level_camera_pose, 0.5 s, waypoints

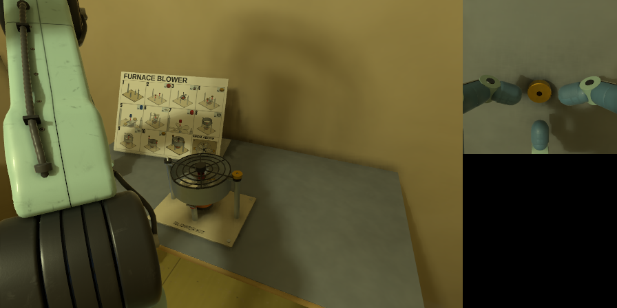R -436 500 657, 0 100 -1, 23 1 97, 39, tips 0 -27 133, 24 14 132, -24 14 132. Base. Camera 526, 0 53 85, 100 0 0
R391625414500600499523501597039t500500500i500500500m500500500 B500500500

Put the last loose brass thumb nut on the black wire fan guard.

R391632414499600499524501597039
